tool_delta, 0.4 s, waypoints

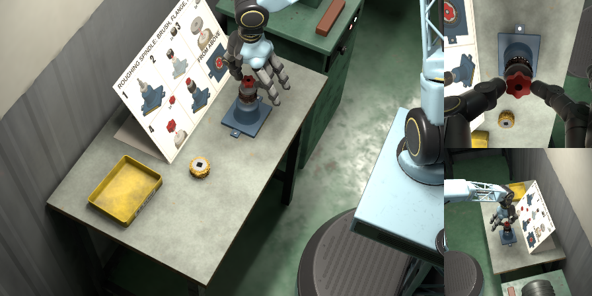R 65 1475 1153, 0 100 0, 88 0 -48, 33, tips 0 -29 176, 30 99 175, 0 28 178, -30 99 175. Camera 1656, 0 85 53, 100 0 0

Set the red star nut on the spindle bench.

R500500500500500500516t500492500i500523485m500508500r500522485
